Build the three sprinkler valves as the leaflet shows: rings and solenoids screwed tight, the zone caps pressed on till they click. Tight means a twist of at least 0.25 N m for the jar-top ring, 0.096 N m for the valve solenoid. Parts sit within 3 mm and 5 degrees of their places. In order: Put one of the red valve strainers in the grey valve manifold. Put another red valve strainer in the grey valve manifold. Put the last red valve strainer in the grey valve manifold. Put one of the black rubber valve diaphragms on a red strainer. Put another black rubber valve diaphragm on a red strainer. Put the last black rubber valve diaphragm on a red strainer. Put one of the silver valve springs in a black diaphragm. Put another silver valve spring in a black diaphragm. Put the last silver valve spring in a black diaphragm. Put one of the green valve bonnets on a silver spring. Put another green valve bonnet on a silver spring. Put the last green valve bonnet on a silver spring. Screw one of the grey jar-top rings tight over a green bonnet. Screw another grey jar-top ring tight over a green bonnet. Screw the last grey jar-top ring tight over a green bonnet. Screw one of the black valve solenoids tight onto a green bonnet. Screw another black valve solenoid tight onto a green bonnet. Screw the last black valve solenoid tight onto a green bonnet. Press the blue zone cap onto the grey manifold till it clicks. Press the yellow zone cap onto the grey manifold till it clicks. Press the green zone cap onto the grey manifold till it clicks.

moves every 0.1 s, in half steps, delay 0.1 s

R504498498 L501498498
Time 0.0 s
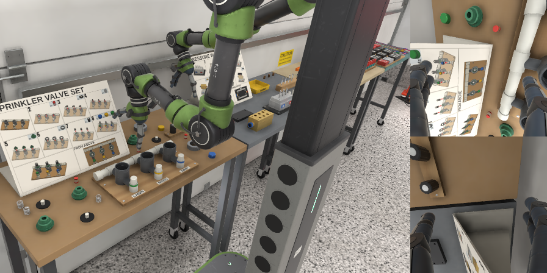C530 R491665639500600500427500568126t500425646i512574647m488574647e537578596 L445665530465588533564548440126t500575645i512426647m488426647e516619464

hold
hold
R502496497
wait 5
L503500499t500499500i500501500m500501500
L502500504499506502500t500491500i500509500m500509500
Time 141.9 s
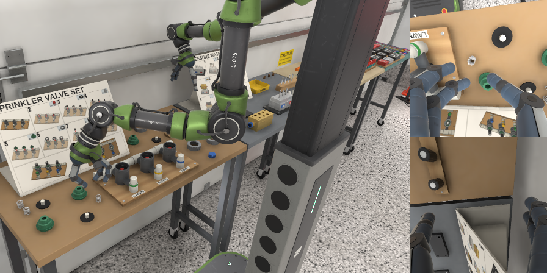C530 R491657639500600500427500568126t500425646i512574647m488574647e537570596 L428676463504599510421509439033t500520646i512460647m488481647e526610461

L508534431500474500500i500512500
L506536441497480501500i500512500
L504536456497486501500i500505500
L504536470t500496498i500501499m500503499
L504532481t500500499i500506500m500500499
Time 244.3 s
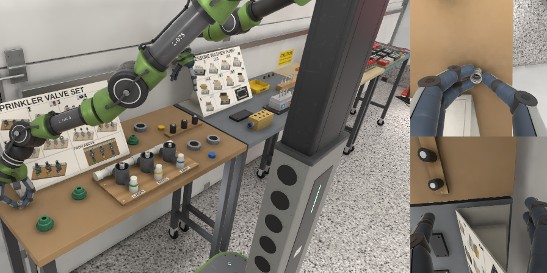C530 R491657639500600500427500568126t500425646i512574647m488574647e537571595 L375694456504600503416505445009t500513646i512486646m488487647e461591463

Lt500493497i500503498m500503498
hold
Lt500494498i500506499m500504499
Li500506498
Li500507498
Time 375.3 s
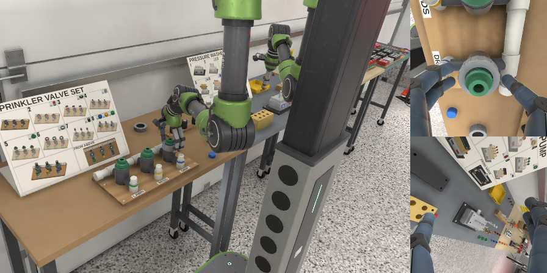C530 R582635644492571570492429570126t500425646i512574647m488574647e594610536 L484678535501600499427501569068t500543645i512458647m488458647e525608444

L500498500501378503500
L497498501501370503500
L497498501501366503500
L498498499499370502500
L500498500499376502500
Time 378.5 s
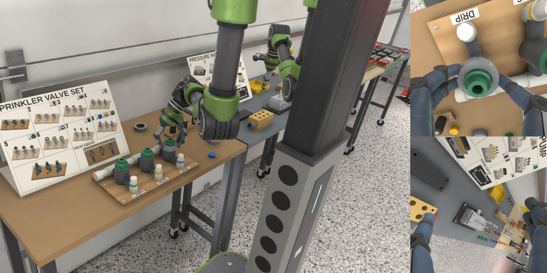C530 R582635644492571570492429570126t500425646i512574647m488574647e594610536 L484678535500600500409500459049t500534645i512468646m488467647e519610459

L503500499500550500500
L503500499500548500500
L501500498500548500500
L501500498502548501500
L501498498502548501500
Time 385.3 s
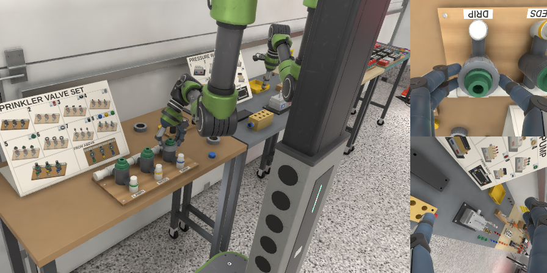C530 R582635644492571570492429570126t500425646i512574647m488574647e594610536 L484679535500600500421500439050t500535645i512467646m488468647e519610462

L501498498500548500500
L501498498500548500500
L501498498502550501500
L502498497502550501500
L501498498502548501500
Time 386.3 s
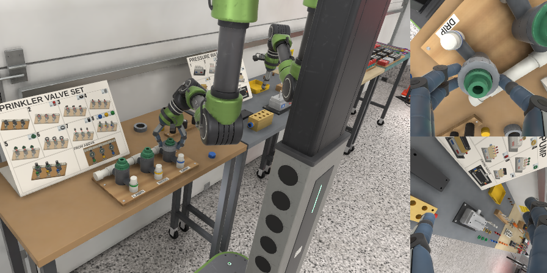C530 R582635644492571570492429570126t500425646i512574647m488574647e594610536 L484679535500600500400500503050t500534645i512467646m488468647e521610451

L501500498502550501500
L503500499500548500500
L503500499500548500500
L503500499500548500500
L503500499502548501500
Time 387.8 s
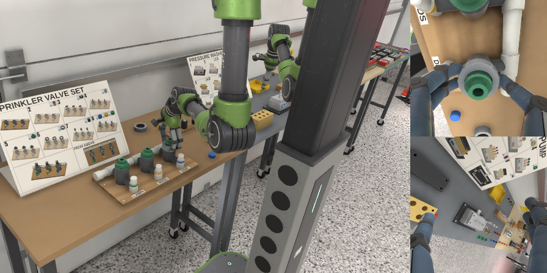C530 R582635644492571570492429570126t500425646i512574647m488574647e594610536 L483679534500600500441500581050t500535645i512469646m488468646e527608442

hold
hold
Lt500485497i500508498m500510498
L505500499499504497500t500483496i500510498m500512498
L504500500499506497500
L504498500500508500500
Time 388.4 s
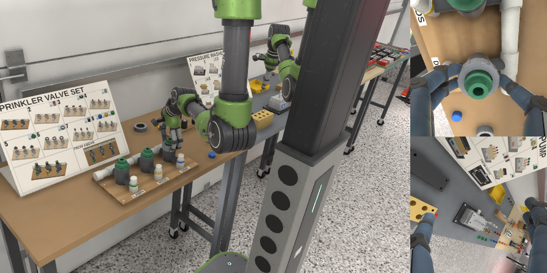C530 R582635644492571570492429570126t500425646i512574647m488574647e594610536 L483679535500600500443500582050t500535645i512469646m488468646e527608442

L505498499500510500500
L505498499500510500500
L505500499500510500500
L504500498500508500500
hold
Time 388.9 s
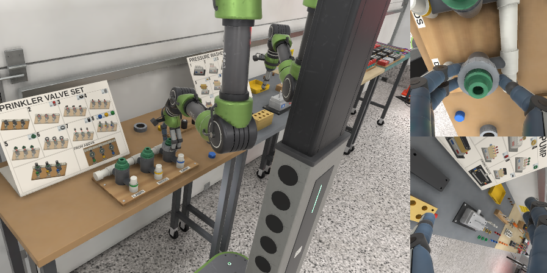C530 R582635644492571570492429571126t500425646i512574647m488574647e594610536 L484679535500600500447500585050t500535645i512468646m488468646e527608442

hold
L504500498500504500500
hold
hold
hold
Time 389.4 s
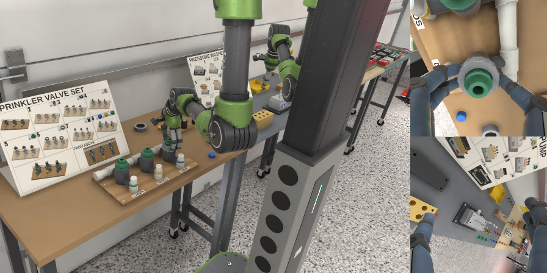C530 R582635644492571570492429570126t500425646i512574647m488574647e594610536 L484679535500600500449500586050t500534645i512468646m488468646e528608442

L502498497t500492499i500506499m500506499
Lt500499500i500501500m500500501
Lt500501500i500499500m500498500
Lt500502500i500497500m500497500
Lt500503500i500496500m500496500
Lt500507500i500492500m500491500
Lt500508500
Lt500504500
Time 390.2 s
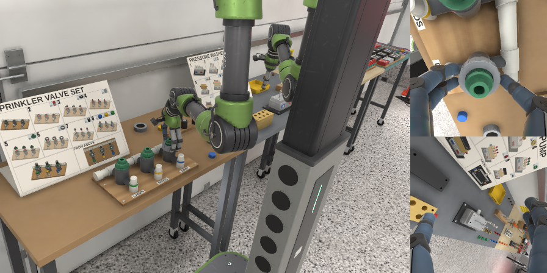C530 R582635644492571570492429570126t500425646i512574647m488574647e594610536 L484679535500600500450500586060t500540645i512463646m488463647e528608442

hold
hold
L500498500500492500500
L500500500500480500500
L501500498500460500500
L501500498500438500500
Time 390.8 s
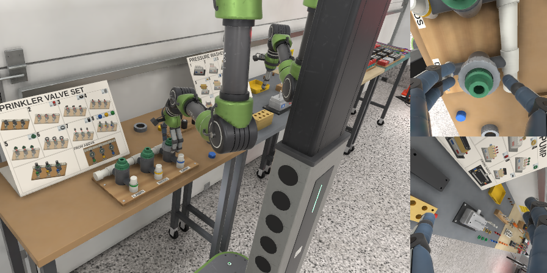C530 R582635644492571570492429570126t500425646i512574647m488574647e594610536 L484679535500600500444500583069t500544645i512458646m488458647e527608442

L501498498500420500500
L500498500502412501500
L499498502502416501500
L499498502501428503500
L499498502499448502500
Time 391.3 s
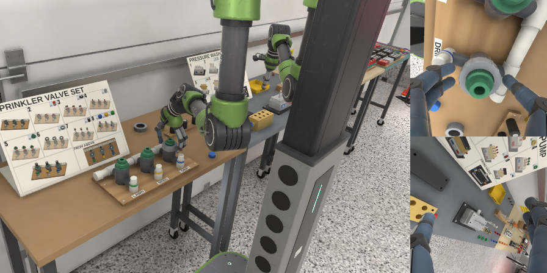C530 R582635644492571570492429570126t500425646i512574647m488574647e594610536 L484679534501600500412501547069t500544645i512458646m488458647e524609445

L501498498499470502500
L501498498500486500500
hold
L501500498
hold
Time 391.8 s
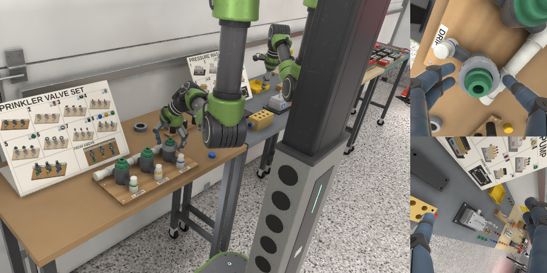C530 R582635644492571570492429571126t500425646i512574647m488574647e594610536 L484679535500600500403500526069t500544645i512458646m488458647e522609448

Lt500495501i500504501m500504500
Lt500487501i500512501m500512500
Lt500488500i500512500m500512500
Lt500488500i500512500m500512500
Lt500499500i500501500m500505500
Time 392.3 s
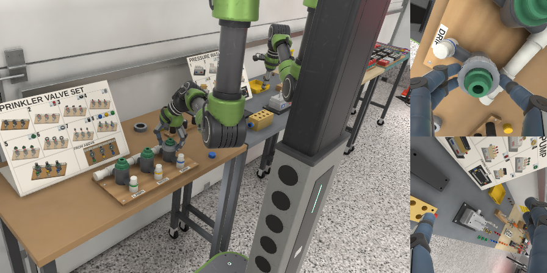C530 R582635644492571570492429571126t500425646i512574647m488574647e594610536 L484679535500600500403500526052t500536646i512467647m488467647e522609448

Lt500490497i500507498m500507498
Lt500480494i500514496m500513496
Lt500473492i500519495m500519495
Lt500474492
L501498498500504500500
L502496497500508500500
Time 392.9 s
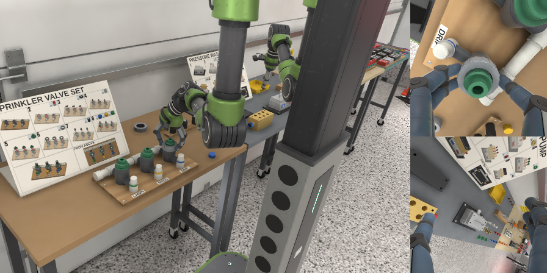C530 R582635644492571570492430571126t500425646i512574647m488574647e594610536 L484679535500600500403500526049t500534645i512468647m488468646e522609448

L502496497500512500500
L504496498502516501500
L504496498502518501500
L504496498502516501500
L504496498500514500500
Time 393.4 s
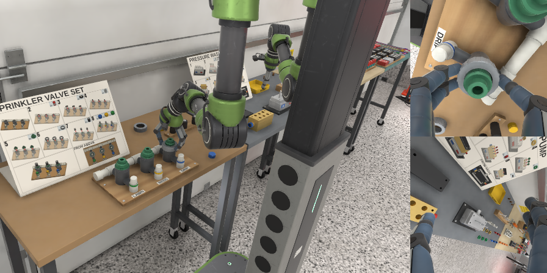C530 R582635644492571570492430571126t500425646i512574647m488574647e594610536 L484679535500600500406500533049t500534645i512469647m488468646e523609447

L503498499500512500500
L503498499
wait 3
Lt500487497i500510498m500509498
Lt500501500i500501500m500501500
Lt500501500i500499500m500499500
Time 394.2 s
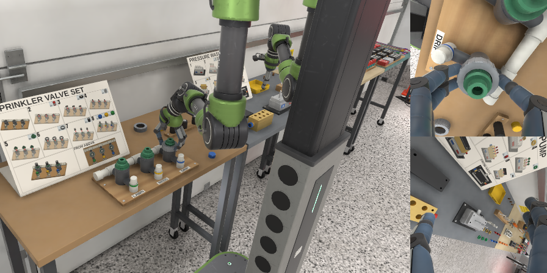C530 R582635644492571570492429570126t500425646i512574647m488574647e594610536 L483679535501600500407501537049t500534645i512468647m488468646e523609446

Lt500502500i500497500m500497500
Lt500502500i500496500m500496500
Lt500507500i500491500m500492500
Lt500513500i500488500m500489500
Lt500509500
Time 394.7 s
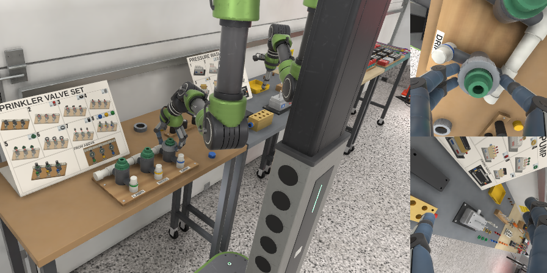C530 R582635644492571570492429570126t500425646i512574647m488574647e594610536 L484679535501600500408500538059t500539645i512464647m488463647e523609446

Lt500504500
hold
hold
Lm500499500
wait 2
L501486498
L502472497
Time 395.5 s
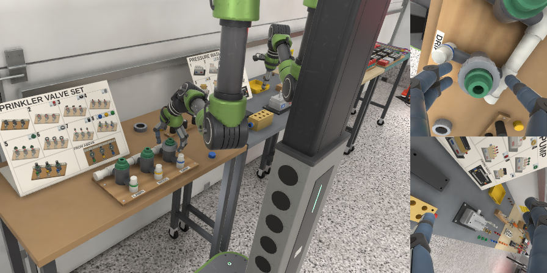C530 R582635644492571570492429570126t500425646i512574647m488574647e594610536 L484679535501600500408500538077t500548645i512454647m488454647e523609446

L502454497
L504444500
L519442515500496500500
L537450535499490502500
L555466552499486502500
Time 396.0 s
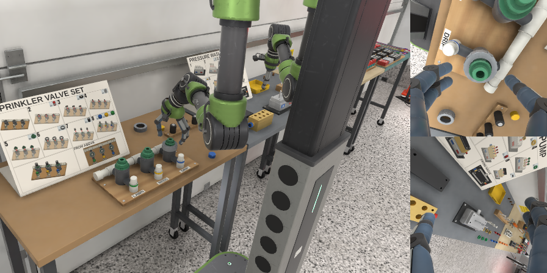C530 R582635644492571570492429570126t500425646i512574647m488574647e594610536 L486668537500600500407500537077t500548645i512454647m488454647e522609447

L565482563499482502500
L570494568500482500500
L570504568500484500500
L570514568500486500500
L570522568500488500500
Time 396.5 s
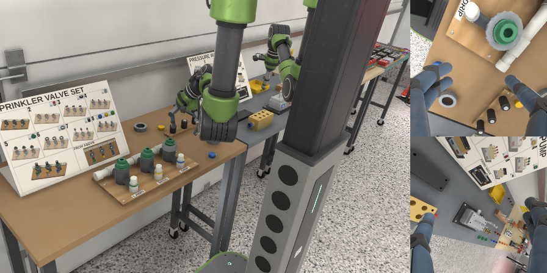C530 R582635644492571570492430571126t500425646i512574647m488574647e594610536 L498667549499600500404499526077t500548645i512454647m488454647e519610457

L571526566501490498500
L570530563501490498500
L569530565501490498500
L567528564500490500500
L567528564500492500500
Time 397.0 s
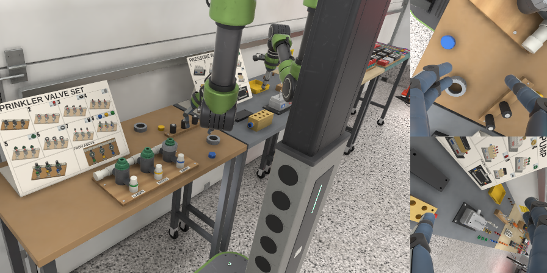C530 R582635644492571570492430571126t500425646i512574647m488574647e594610536 L514674565499600500402499518077t500548645i512454647m488454647e520609476

L565530560500492500500
L560534553501494498500
L552536546
L542538536
L534536529
